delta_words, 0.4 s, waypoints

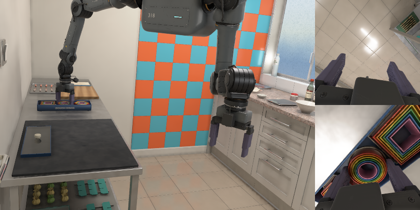R -514 487 1677, -1 100 -1, -95 -1 30, 80. L 249 334 825, 0 100 0, -79 0 61, 94. Base. Camera 524, 2 26 97, 100 -9 0

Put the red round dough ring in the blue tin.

R down 1 open 14 L right 0 B500500500
